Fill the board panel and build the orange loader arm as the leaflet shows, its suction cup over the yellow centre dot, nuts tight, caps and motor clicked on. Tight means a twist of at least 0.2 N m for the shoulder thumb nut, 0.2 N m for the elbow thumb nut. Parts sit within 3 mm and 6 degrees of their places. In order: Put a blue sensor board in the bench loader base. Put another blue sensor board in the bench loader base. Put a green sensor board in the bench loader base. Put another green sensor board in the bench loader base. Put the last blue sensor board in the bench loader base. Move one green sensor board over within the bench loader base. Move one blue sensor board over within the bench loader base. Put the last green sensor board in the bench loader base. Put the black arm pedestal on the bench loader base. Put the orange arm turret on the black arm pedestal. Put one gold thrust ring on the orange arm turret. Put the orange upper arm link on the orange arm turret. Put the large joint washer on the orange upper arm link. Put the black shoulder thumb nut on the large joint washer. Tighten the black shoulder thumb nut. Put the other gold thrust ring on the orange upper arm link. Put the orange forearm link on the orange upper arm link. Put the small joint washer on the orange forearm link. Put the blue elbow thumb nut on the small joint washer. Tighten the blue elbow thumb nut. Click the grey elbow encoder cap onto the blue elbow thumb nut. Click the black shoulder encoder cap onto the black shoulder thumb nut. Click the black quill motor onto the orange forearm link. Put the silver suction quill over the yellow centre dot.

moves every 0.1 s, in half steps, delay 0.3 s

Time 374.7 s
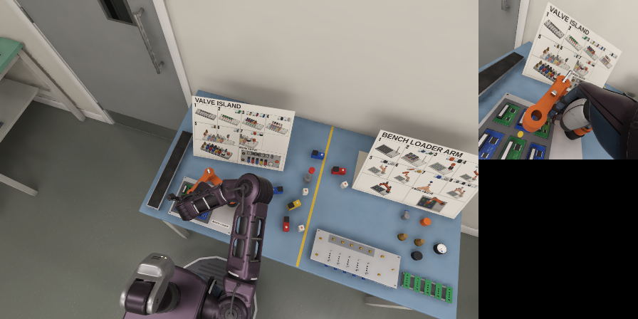C566 R456781340483598510552500585000t513535604i520541605m505541605r492534551l482534546e507701315

R494500502
hold
hold
R498498499
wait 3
R505482494e496472493
R508462491e500448485
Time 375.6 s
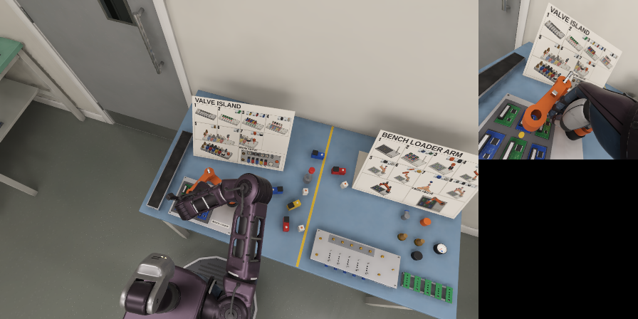C566 R456781340483598510552500585000t513535604i520541605m505541605r492534551l482534546e507701315

R506444492e504438480
R501438496e508446479
R499446498e509458481
R498464499
R498482499
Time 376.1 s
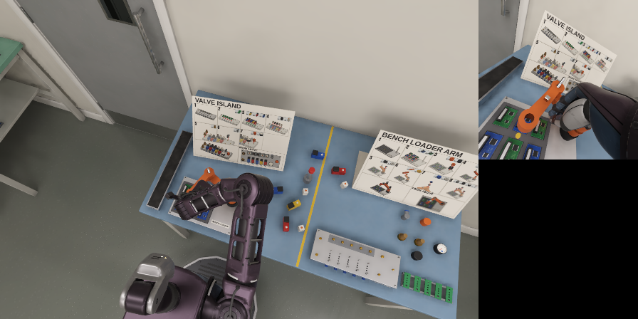C566 R457771339483598511552500585000t513535604i520541605m505541605r492534551l482534546e507690312

hold
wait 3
Rt501502499i500501500
Rt500492502i502511503m499494494
Rt500478503i499529503m499489478r500500501
Rt499469502i496539500m500493465r500500503l500499502
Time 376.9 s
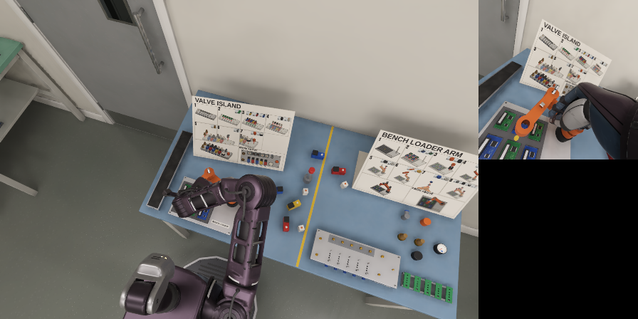C566 R457767339483598511552500585000t513535604i520541605m505541605r492534551l482534546e508687310

Rt500466498i492534496m501500468
Rt500473496i494522496r500500503l500499503
Ri496513496
Rm500502497r500500502
Rm500502497
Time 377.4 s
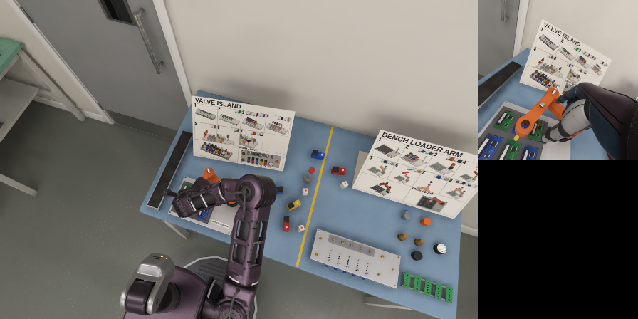C566 R457767339483598510552500585043t512501606i516580607m505533568r492534553l482533548e508687310

hold
R510494505501498502500t500508501i499492499
R527482515502494501500t500511497i499488493
R550470527505488503500t500513493i500488491
R568458538506482505500t500512487i500490487
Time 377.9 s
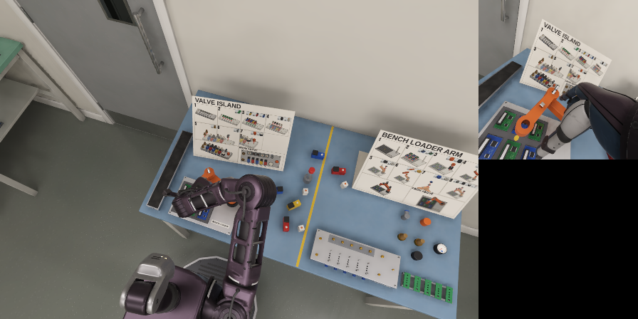C566 R457767339483598510552500585059t512490603i513587605m505536563r492534556l482533550e508687310

R580450545506480505500t501511489i501490492e600480443
R585448547506478505500t500505497i500499500e595482435
R583446546506478506500t499503500i500498500m500500499r500500499e587488434
R584446548506478506500t500503498i500497499m500501500r500499500e578494434
R586446549506478506500i500498497m500500501
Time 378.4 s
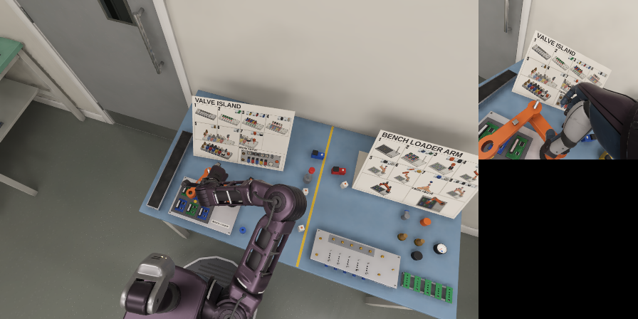C566 R473757348478597512540498592030t513510592i513567592m505536562r492534556l482533550e526683301

R586446549506478506500i500499499m500500501e559514447
R584446548506478506500i500498499e552526457
R581448546504478505500t500504500i501494499m500500498r500501499e543530468
R576452544504480505500t500501500i500499500m500500499r500501500e532528480
R565460537504482505500t500504499i500496499m500500499r500501499l501500499
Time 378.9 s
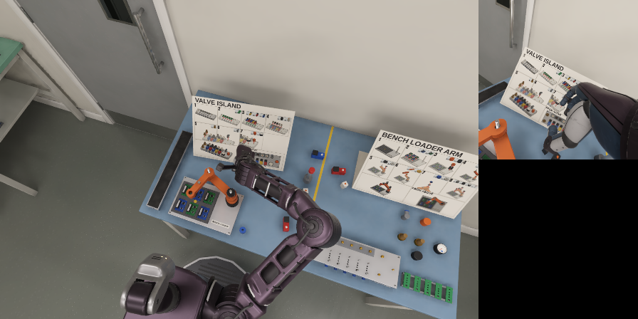C566 R497742362469594511520495598025t513513590i513566592m505537563r492533556l482533550e548684284

R548468527503486503500t500499500i500502500m500500501r500500501l501500500
R533478519502490501500
R517488509502494501500l500500501
R505494503
hold
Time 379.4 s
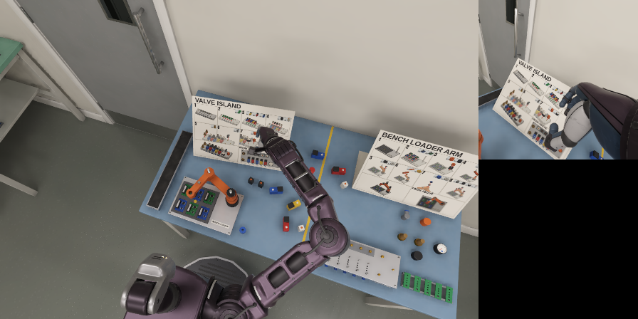C566 R513733371463593508506494600022t513515590i514563591m505537562r492534556l483533549e553691282

hold
hold
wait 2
B505497501
B514491502
B524484503
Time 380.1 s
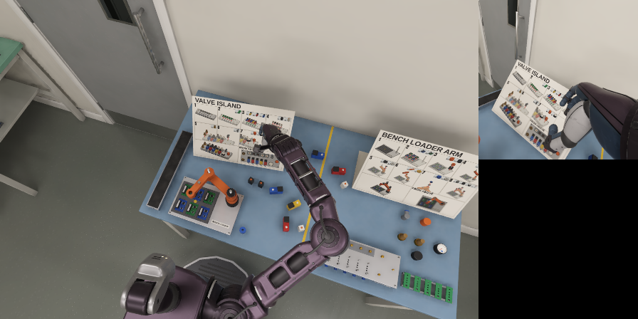C566 R514732371463592508505493600023t513514590i514564591m505537563r492534556l482533550e554692282

B534479505
B541474506
B547471506
B552468507
B555466508
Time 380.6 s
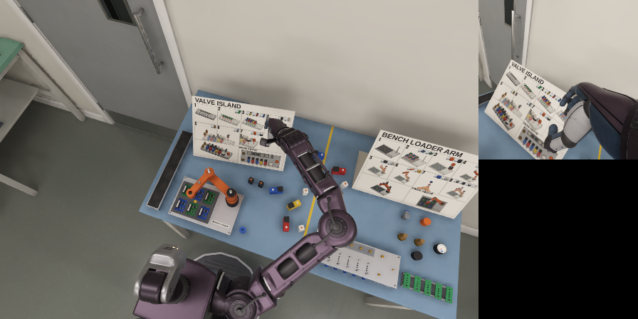C566 R522732381463592508504493600023t513514590i514564591m505537563r492534556l482533550e566692294

B556465508
B555465508
B552467508
B546471507
B540475505
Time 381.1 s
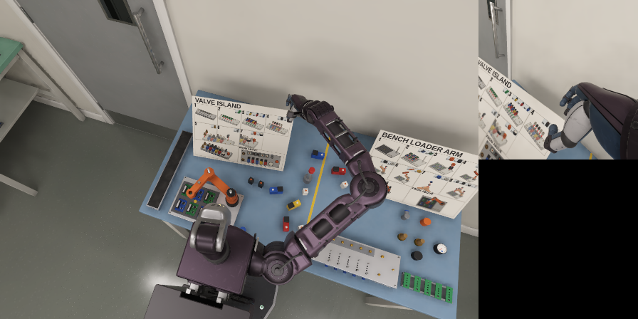C566 R544732406462592507501493600023t513514590i514564591m505537563r492534556l482533550e590692321

B532480504
B523485503
B514491502
hold
hold
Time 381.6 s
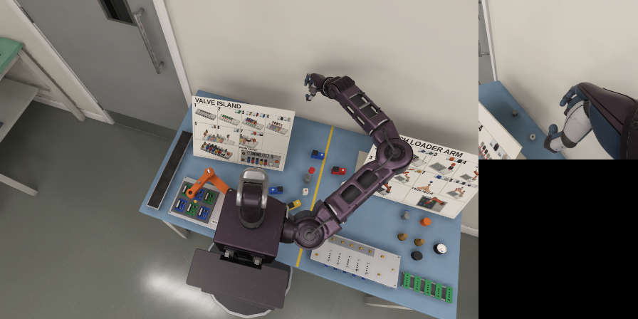C566 R559732424462592506499493600023t513514590i514564591m505537563r492534556l482533550e604692337

hold
hold
hold
hold
hold
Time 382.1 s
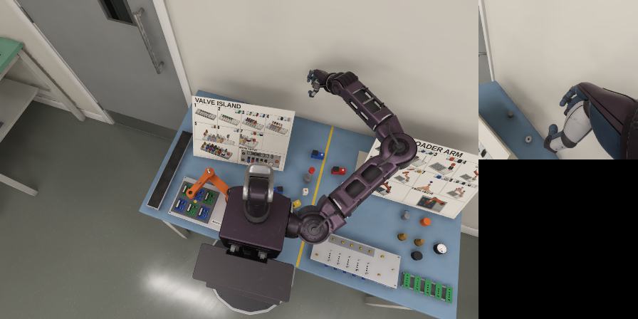C566 R561732427462592506498493600023t513514590i514564591m505537563r492534556l482533550e607692340

hold
R498514513
R500534529
R499554532
R499564525
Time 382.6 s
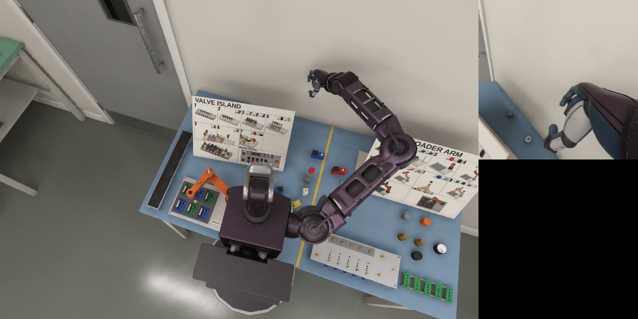C566 R561732427462592506499493600023t513514590i514564591m505537563r492534556l482533550e607692340

R498566513
R499564502501500498500e499524511
R497562497e500522508
R497560497e502524506
R498560499e500526508
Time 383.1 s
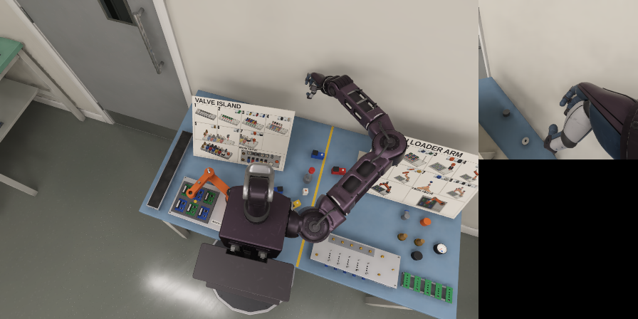C566 R562747434462592506498493600023t513514590i514564591m505537563r492534556l482533550e605700346

R498562499e499526509
R498564499e497524509
R498560499
R498560499
R498560499
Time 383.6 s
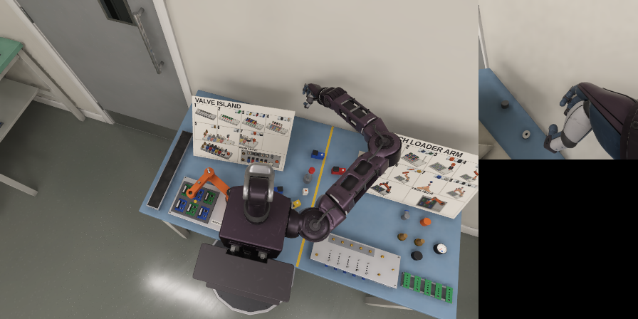C566 R562762433463593506498493600023t513514590i514564591m505537563r492534556l482533550e605706348

R499560498
R499562498
R498562499e491534511
R498560499e490530514
R498560499e488534510
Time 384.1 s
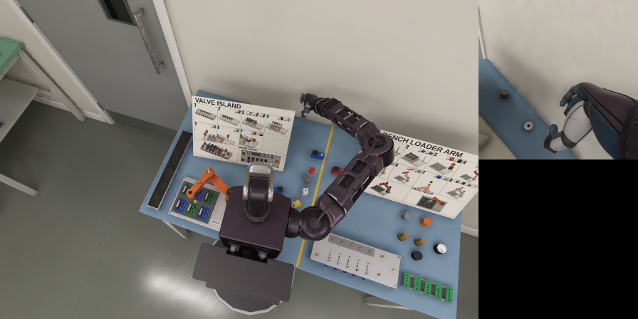C566 R562779433463593506498493600023t513514590i514564591m505537563r492534556l482533550e603715351

R498560499e492548507
R498560499e494552500
R499558498
R500544500
R498532499
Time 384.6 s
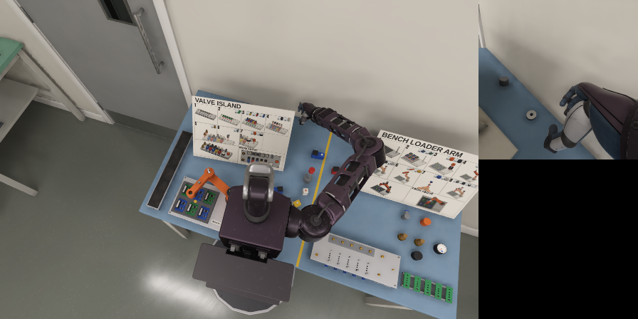C566 R561795433463593506498493600023t513514590i514564591m505537563r492534556l482533550e600726353

R498514499
R498504499
hold
hold
hold
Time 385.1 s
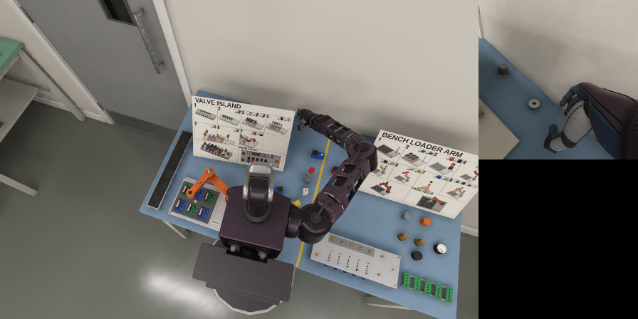C566 R562804433463593506498493600023t513514590i514564591m505537563r492534556l482533550e599732354

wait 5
R497498497
hold
hold
hold
R481504508
R462512518
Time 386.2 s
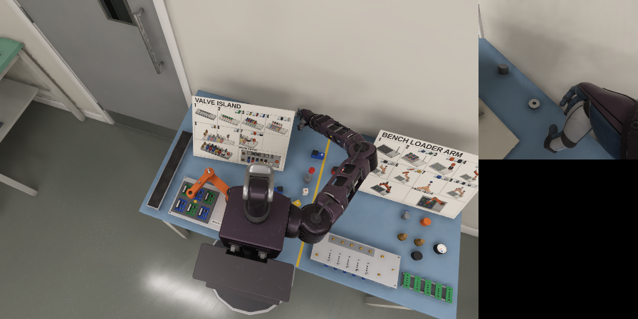C566 R562804433463593506498493600023t513514590i514564591m505537563r492534556l482533550e599731354

R439522527
R432528531
R443536526
R463542517
R483540507
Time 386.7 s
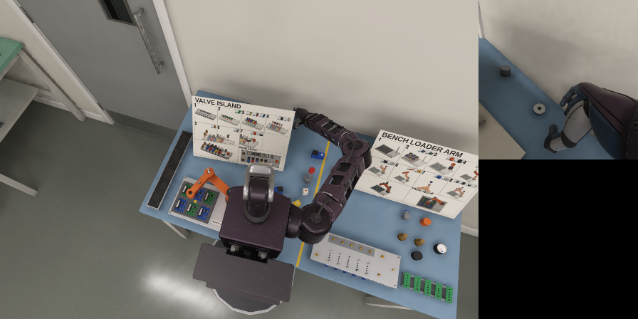C566 R553808437463593506498493600023t513514590i514564591m505537563r492534556l482533550e590735359

R494528502
R498514501
hold
hold
Rt500505501i500496501
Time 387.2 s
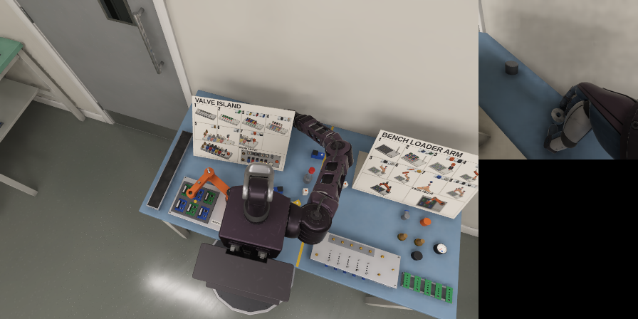C566 R547816441463593506498493600023t513514590i514564591m505537563r492534556l482533550e583744361

hold
Rt500505500i500495500
Ri501495500
Ri501495500
Rt500503500i501495500
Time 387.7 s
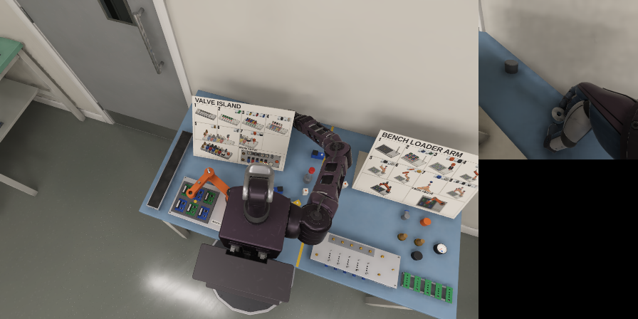C566 R547816440463593506498493600020t514516591i514561592m505537563r492534556l482533550e583744361

Rt500504500i500495500
Rt500504500i500495500
Rt499500500i500499499
Rt500503499i501497498m500500499r500500498l500500499
Rt500504499i501495497m500500497l500500498
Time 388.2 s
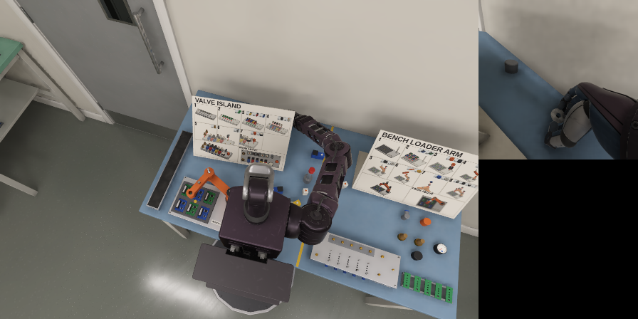C566 R547816441463593506498493600014t514519590i515554592m505537563r492534556l482533550e583744361

Rr500500497l501500498
Rt500505499i501494498m500500497l501500498
Rm500500497r500500498l501500498
Rt499504498r500500498l500500498
Rm500500497r500500498l500500498
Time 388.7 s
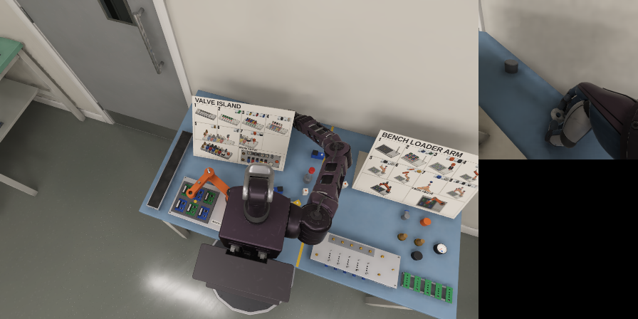C566 R547816441463593506498493600012t515521591i515554591m505537560r492534554l482533548e583744361

R499490498
R501470498m500500498r500500498l500500498
R516454491t500503498i501494498m500500498r500500498
R539450476t499501499i500496499m500501498l500501499
R560454465m500501500r499501499
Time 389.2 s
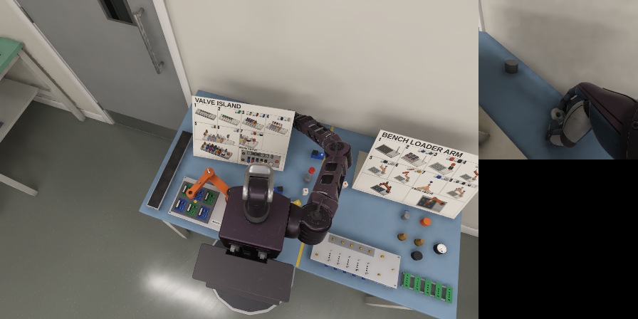C566 R547815441463593506498493600012t514521591i515555592m505537556r492534551l483533546e584741361

R567452461i500495498m500500502r499501500l500501501
R553440469t500501499
R526420482t500502498e542446473
R506408492t500503498i501494497r500501500e528442483
R497402497m500500499r500501499l500500499e521440485
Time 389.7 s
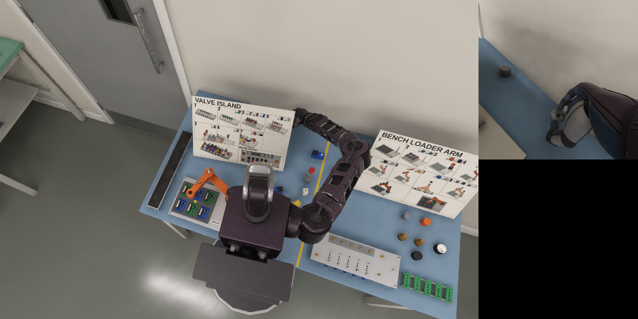C566 R560803434463593506499493600012t514521591i514555592m505537555r491534549l482534545e599731353

R497402497t500504498i501493497m500500498
R497400497r500501498l500501498
R497404497t500503498i501494497m500501498
R496402499e507452488
R498404499t500501499i501496498m500500501r500500501l500500501e505456488
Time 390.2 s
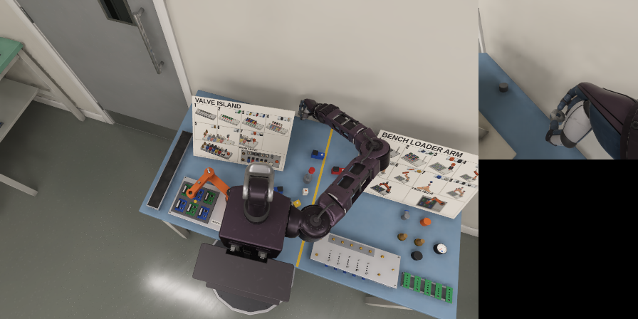C566 R562780433463593506499493600012t514521591i514555592m505537555r491535549l482534544e605716349

R498402499t499501499m500499502r500499502l501499502e504458486
R497408497m500499503e501460489
R497414497r500499502e500466492
R496430499e496470495
R498450499
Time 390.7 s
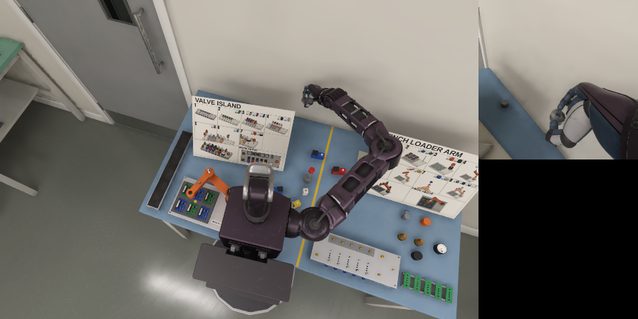C566 R562758433463593506498493600012t515521591i515555592m505537555r492536549l482535544e606707347

R493472492
R489488476
R488496468
R489498472
R492498480
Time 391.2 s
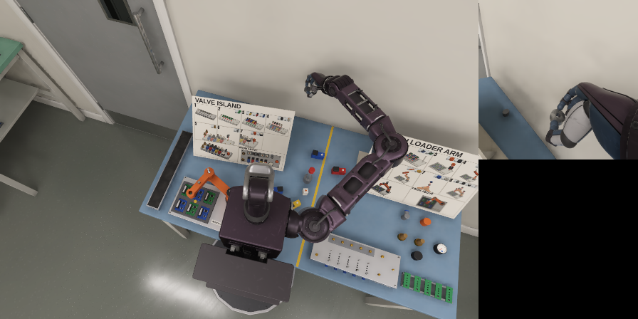C566 R561742432463593506498493600012t514521591i515555592m505537557r492535550l482534545e606700344

hold
R497500497
hold
hold
hold
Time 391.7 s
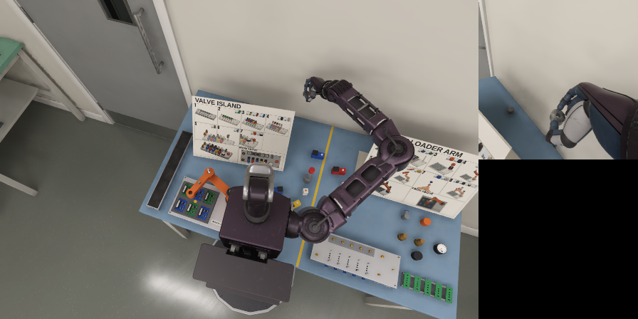C566 R560742427463593506498493600012t514521591i515555592m505537557r492535550l482534545e608699341

B495504503
B488512509
B479520516
B470527522
B463533528
B458537532
